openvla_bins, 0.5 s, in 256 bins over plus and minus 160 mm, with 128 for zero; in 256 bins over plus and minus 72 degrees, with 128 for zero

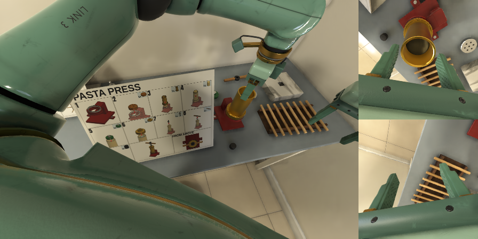R 394 25 366, 0 51 86, -69 -62 37, 69. L 228 -98 458, 0 51 86, 57 -71 41, 62. Base. Camera 551, 0 -51 -86

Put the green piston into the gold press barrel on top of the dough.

128 128 128 128 128 128 159 122 115 109 128 127 126 144 128 128 128
